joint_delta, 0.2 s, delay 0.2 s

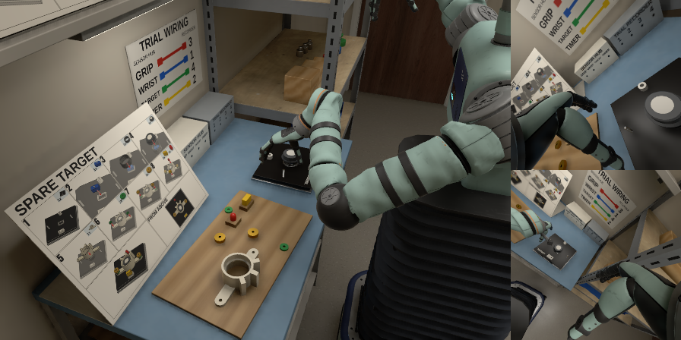R joints 120 83 -54 132 -104 134 -135, 266 -183 434, -34 7 -94, 92 -19 -34, 81, tips 13 -10 103, 18 89 104, 3 90 105. L joints 53 28 -52 111 66 -131 126, 479 67 95, 1 1 -100, -98 -21 -1, 81, tips 13 11 103, 20 -87 105, 5 -89 105. Torso joints 255. Base. Camera 274 894 712, 26 -75 -61, -95 -32 0

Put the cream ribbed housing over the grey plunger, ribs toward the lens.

R502500499499499502499500t500500500i500500500m500500500 L437575587543593361651500t500500500i500498499m500500500 B500500500
